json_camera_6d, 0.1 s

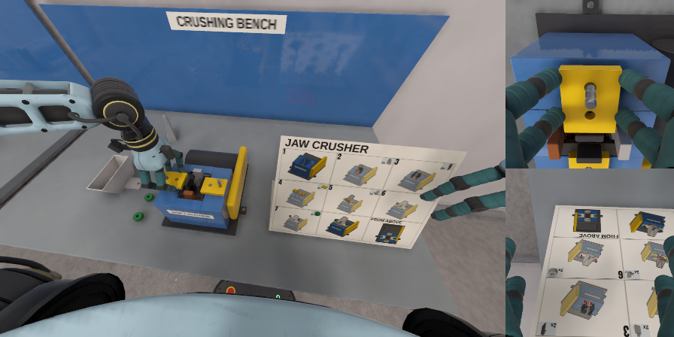R 387 68 293, 0 61 79, -100 -7 5, 112, tips 19 -66 131, 19 66 131, -19 66 131, -19 -66 131. L -226 26 459, 0 61 80, 12 -79 60, 42, tips 18 30 130, 19 -29 131, -19 -29 130, -19 30 131. Camera 545, 0 -61 -79
{"right": {"position": [0.387, 0.068, 0.293], "rotation": [-0.088, 0.791, -0.606, -0.996, -0.069, 0.054], "gripper": 0.112, "thumb": [0.019, -0.066, 0.131], "index": [0.019, 0.066, 0.131], "middle": [-0.019, 0.066, 0.131], "ring": [-0.019, -0.066, 0.131]}, "left": {"position": [-0.226, 0.026, 0.459], "rotation": [-0.992, -0.096, 0.078, 0.124, -0.790, 0.600], "gripper": 0.042, "thumb": [0.018, 0.030, 0.130], "index": [0.019, -0.029, 0.131], "middle": [-0.019, -0.029, 0.130], "ring": [-0.019, 0.030, 0.131]}}

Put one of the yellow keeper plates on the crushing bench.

{"right": {"position": [0.387, 0.068, 0.293], "rotation": [-0.088, 0.791, -0.606, -0.996, -0.070, 0.054], "gripper": 0.112, "thumb": [0.019, -0.066, 0.131], "index": [0.019, 0.066, 0.131], "middle": [-0.019, 0.066, 0.131], "ring": [-0.019, -0.066, 0.131]}, "left": {"position": [-0.226, 0.021, 0.453], "rotation": [-0.992, -0.097, 0.078, 0.125, -0.790, 0.600], "gripper": 0.027, "thumb": [0.019, 0.016, 0.127], "index": [0.019, -0.009, 0.126], "middle": [-0.019, -0.009, 0.125], "ring": [-0.019, 0.008, 0.125]}}
